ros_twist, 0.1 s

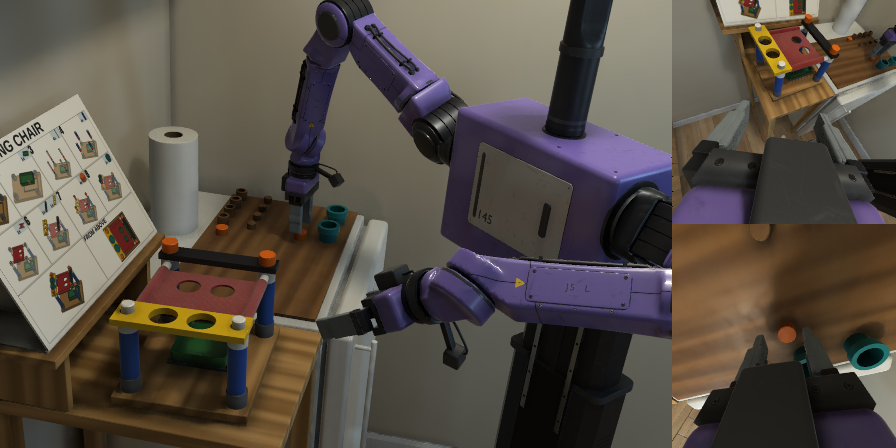R 121 -631 900, 0 0 -100, -80 -60 0, 52. L 474 46 1140, 20 -79 -57, -97 -24 0, 94. Base. Camera 1059 785 1735, -53 -72 -44, -82 56 7

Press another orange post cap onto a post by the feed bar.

right_twist: {linear: {x: -0.006, y: 0.000, z: -0.051}, angular: {x: 0.00, y: 0.00, z: 0.00}}
right_gripper: {position: 0.052}
left_twist: {linear: {x: 0.000, y: 0.000, z: 0.000}, angular: {x: 0.00, y: 0.00, z: 0.00}}
left_gripper: {position: 0.094}
cmd_vel: {linear: {x: 0.000, y: 0.000}, angular: {z: 0.00}}
